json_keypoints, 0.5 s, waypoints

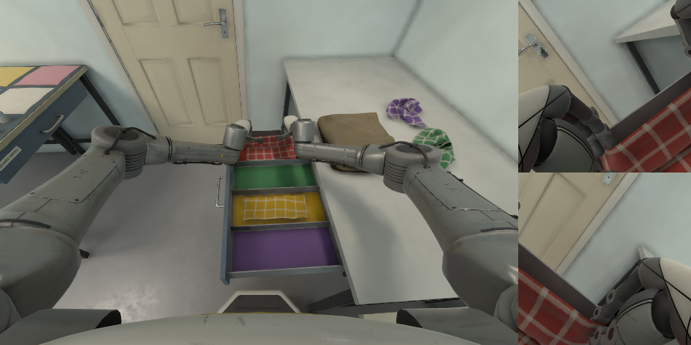R 844 -126 762, 31 2 -95, 94 14 31, 0, tips 17 43 136, 26 57 136, 7 57 136, -11 51 132. L 815 48 764, 31 -7 -95, -95 3 -32, 24, tips 15 -30 135, 24 -70 136, 6 -71 135, -11 -71 132. Base. Head 0 52. Camera 133 -1 1375, 62 0 -79, 0 -100 0
{"right": {"points": [806.3, -128.1, 875.9, 834.2, -126.9, 758.8, 853.0, -124.1, 765.0], "thumb": [17.2, 42.9, 135.5], "index": [26.4, 56.5, 136.4], "middle": [7.2, 57.3, 136.4], "ring": [-11.5, 51.2, 131.5]}, "left": {"points": [777.0, 56.6, 877.9, 794.1, 48.6, 757.4, 835.3, 47.4, 771.2], "thumb": [15.2, -30.4, 134.5], "index": [24.3, -69.7, 135.5], "middle": [6.3, -70.5, 135.3], "ring": [-11.5, -71.3, 131.8]}, "base": [0.0, 0.0, 0.000], "head": [-0.002, 0.900]}

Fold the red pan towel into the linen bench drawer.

{"right": {"points": [797.6, -129.1, 874.8, 823.6, -127.9, 757.2, 843.0, -125.0, 763.3], "thumb": [19.7, 64.6, 127.6], "index": [22.6, 43.5, 132.1], "middle": [6.4, 50.1, 133.1]}, "left": {"points": [768.7, 56.1, 877.1, 783.3, 48.2, 756.3, 825.2, 46.9, 769.4], "thumb": [14.8, -30.0, 134.2], "index": [24.8, -70.5, 135.4], "middle": [6.6, -71.0, 135.2], "ring": [-11.5, -71.4, 131.8]}, "base": [0.0, 0.0, 0.001]}
